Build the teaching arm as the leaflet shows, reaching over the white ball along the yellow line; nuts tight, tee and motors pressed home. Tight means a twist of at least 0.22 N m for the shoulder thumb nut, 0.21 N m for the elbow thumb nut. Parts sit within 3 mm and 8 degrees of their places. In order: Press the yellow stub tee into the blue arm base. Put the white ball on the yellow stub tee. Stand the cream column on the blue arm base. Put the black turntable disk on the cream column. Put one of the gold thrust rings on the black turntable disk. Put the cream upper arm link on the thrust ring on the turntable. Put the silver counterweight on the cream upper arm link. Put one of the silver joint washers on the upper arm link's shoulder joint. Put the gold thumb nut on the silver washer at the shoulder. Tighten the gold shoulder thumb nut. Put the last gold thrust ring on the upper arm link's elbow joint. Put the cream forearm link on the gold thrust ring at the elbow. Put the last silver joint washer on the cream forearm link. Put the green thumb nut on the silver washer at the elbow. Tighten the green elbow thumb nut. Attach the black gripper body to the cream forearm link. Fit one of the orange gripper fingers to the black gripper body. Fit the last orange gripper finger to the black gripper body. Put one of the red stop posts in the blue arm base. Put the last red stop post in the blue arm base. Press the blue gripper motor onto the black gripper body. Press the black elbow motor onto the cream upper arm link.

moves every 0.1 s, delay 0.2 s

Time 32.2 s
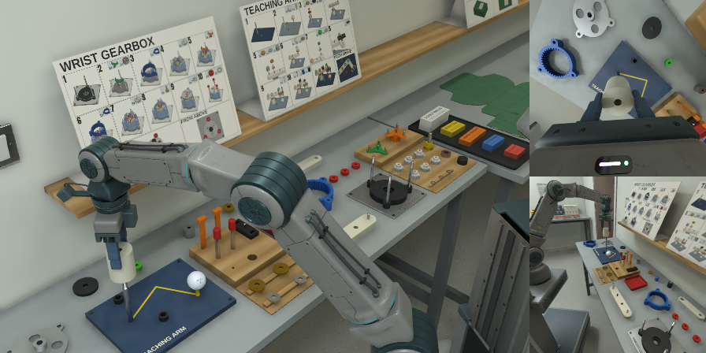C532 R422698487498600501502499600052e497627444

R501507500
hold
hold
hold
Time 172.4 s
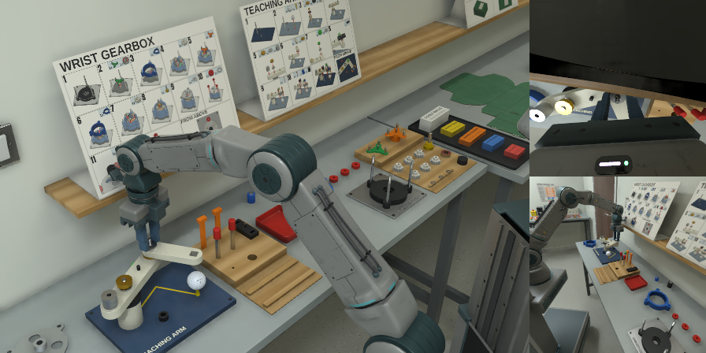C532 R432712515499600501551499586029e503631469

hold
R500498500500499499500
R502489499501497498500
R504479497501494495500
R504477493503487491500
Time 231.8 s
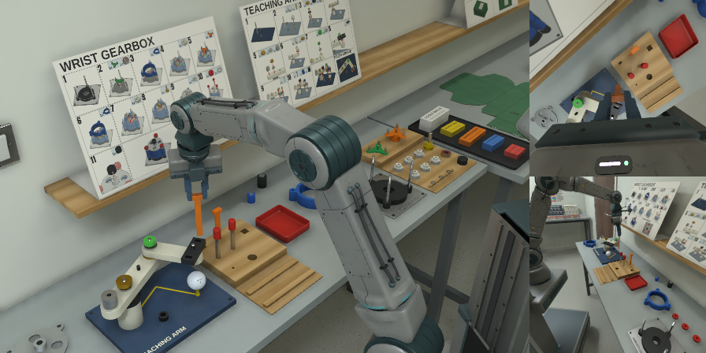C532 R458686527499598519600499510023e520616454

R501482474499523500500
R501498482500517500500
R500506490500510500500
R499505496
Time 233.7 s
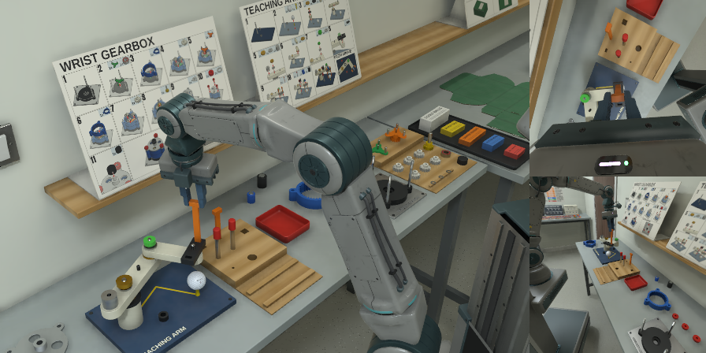C532 R459684515506598518596499472023e522614448

R500542500
R499543500
R499537499
R500527499
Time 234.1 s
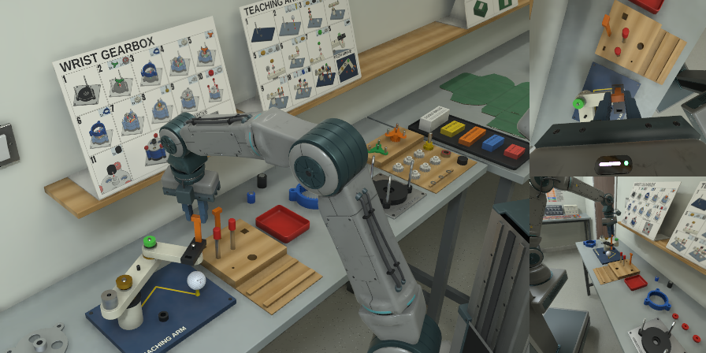C532 R459699515506598518596499472023e518615449

R500517500
R500508500
hold
hold
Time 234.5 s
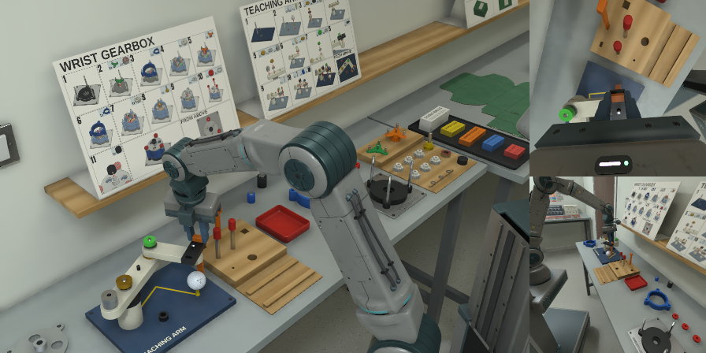C532 R459708515506598518596500472023e516617450

R500500500
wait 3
R500500500500500500516
hold
hold
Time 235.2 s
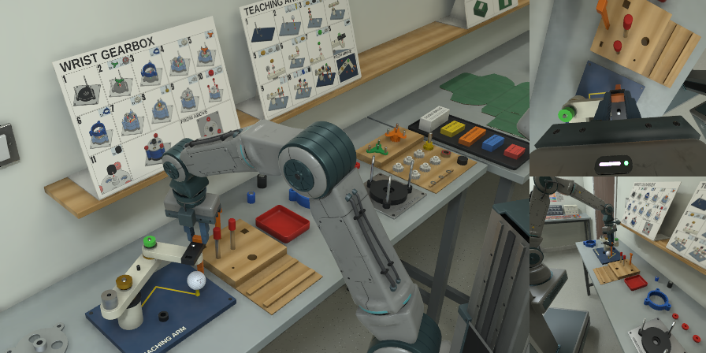C532 R459708515506598518596499472023e516617450

hold
R500496501500499500500
R500486502500497500500
R500480509500491500500
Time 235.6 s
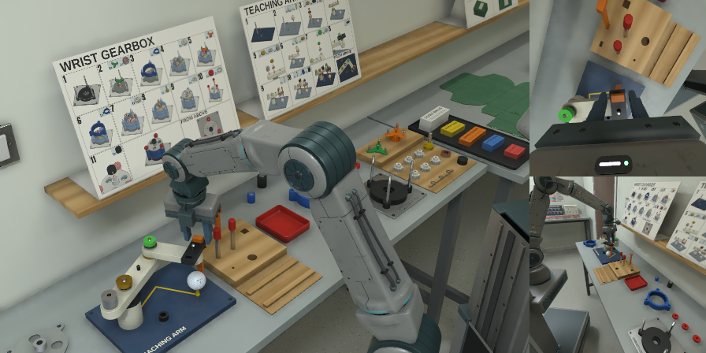C532 R459708515506598518596499472039e516617450

R502486524500481500500
R505498539500473500500
R508505547500468500500
R509507548500467500500
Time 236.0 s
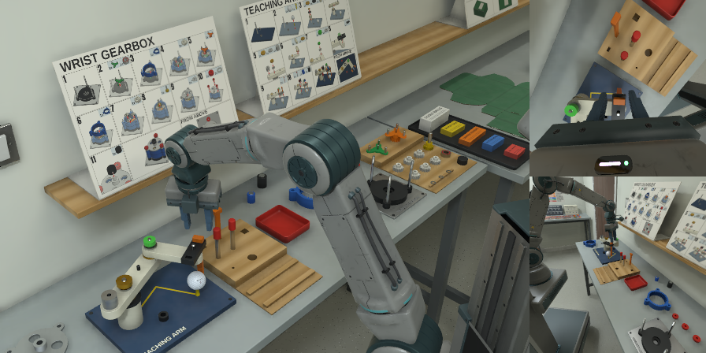C532 R459703521503598519600499490039e518616451

R508508548500466500500
R508510547500466500500
R508509544500467500500
R508508539500471500500
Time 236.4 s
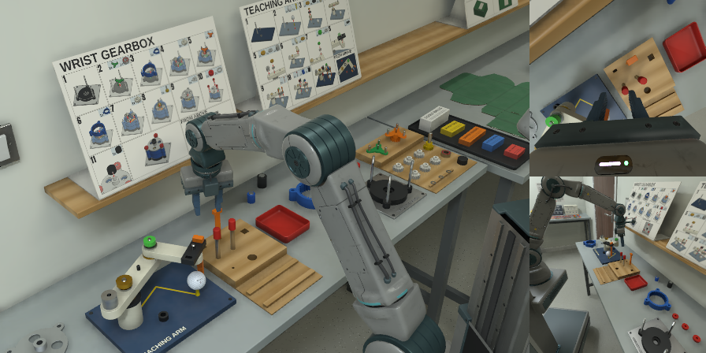C532 R463706541494598518593499536039e518620463

R505510530500478501500
R503510519501485501500
R501506508
hold
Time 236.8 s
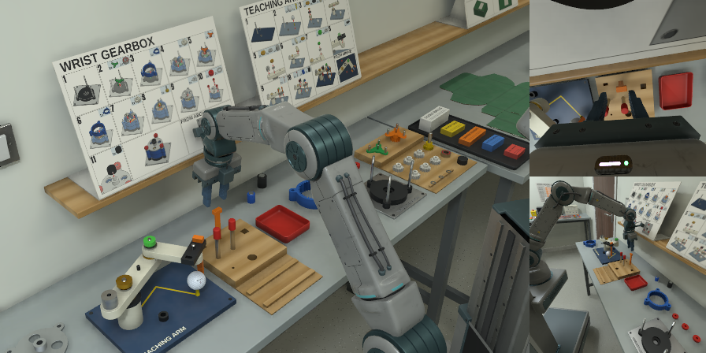C532 R466710555488598514574500567039e519626476

R500500500500500500500
hold
hold
hold
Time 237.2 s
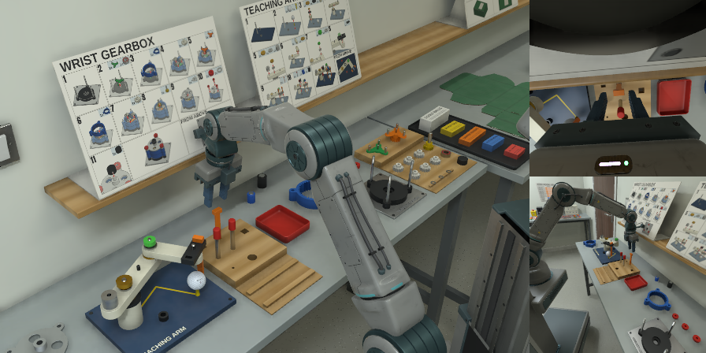C532 R466711556487598514572499570039e520627478

R500508500
R501517501
R502523500
R501520500
R501512499
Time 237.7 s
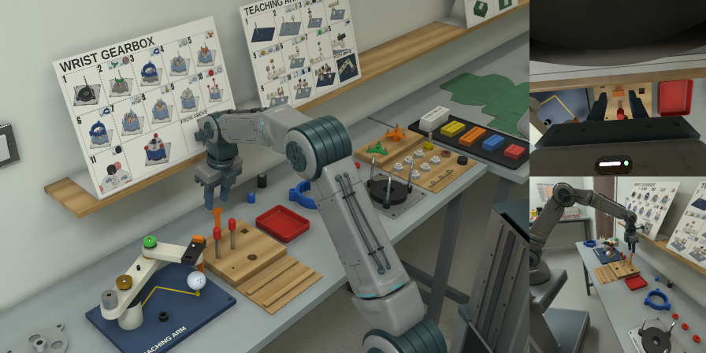C532 R466714556487598514572499570039e519628479

R500505500
hold
hold
R500500500500500500461
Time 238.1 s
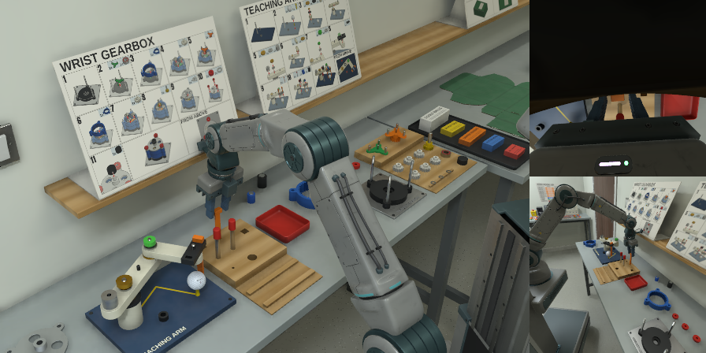C532 R467719556487598514572499570039e519629480

hold
hold
hold
R500494500
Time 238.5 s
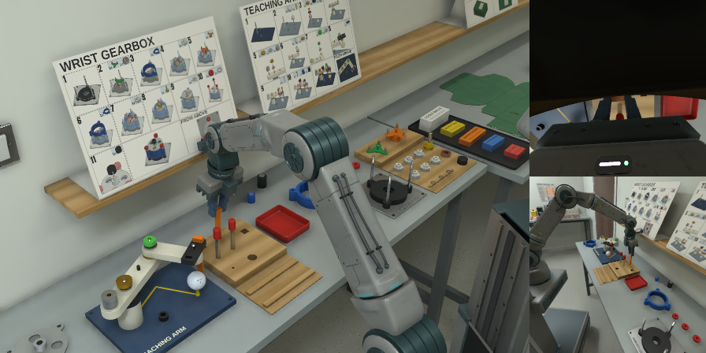C532 R467719556487598514572499570023e519629480

R500483500
R499471497500503500500
R497462490500508500500
R493455480500515500500
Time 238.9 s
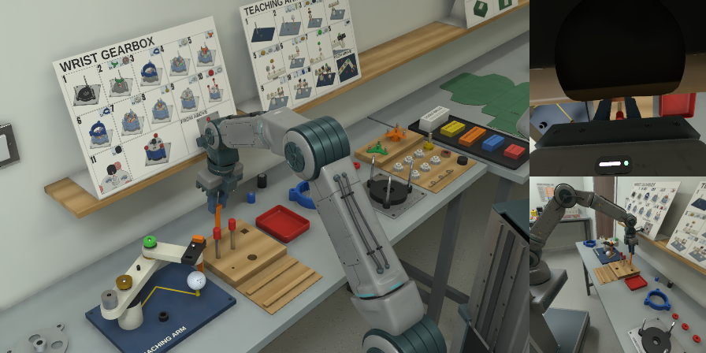C532 R467714556487598514573499569023e519628479

R489452470500521499500
R487451461500524499500
R486452456500526500500
R489455453500526500500
